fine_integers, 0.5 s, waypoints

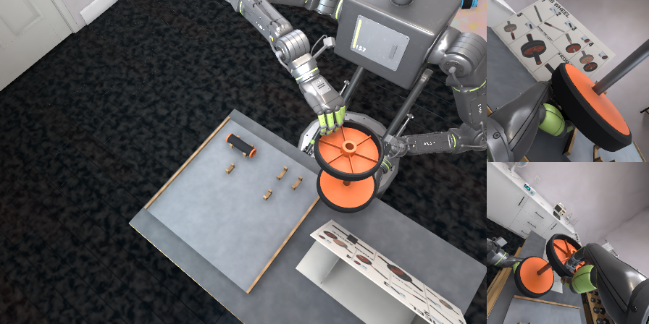R 446 52 321, 20 30 -93, 21 92 34, 3, tips 13 36 124, 21 56 125, 9 53 126, -13 56 121, -27 62 109. L 474 156 67, 75 -63 -17, -65 -76 -3, 26, tips 15 -25 124, 20 -66 125, 4 -66 125, -13 -66 122, -28 -63 109. Base. Camera 941 250 1156, -30 -34 -89, -62 78 -8
44582,5244,32134,3616,29156,4843,316,1293,3625,12428,2100,5566,12493,861,5316,12550,-1290,5630,12108,-2727,6212,10865,47409,15555,6707,19821,-7591,16934,2555,1515,-2547,12413,2050,-6568,12499,393,-6636,12533,-1267,-6559,12151,-2780,-6278,10943,0,0,0

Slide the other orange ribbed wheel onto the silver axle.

42204,8512,30764,3169,29221,4972,0,1593,6725,11028,1992,4172,11909,461,3816,11650,-1203,4981,11811,-2731,6194,10862,47399,15614,6568,19852,-7585,16907,1050,1532,-5752,11213,2005,-4648,11816,439,-5538,12132,-1232,-6141,12038,-2774,-6274,10945,-5,-20,-2
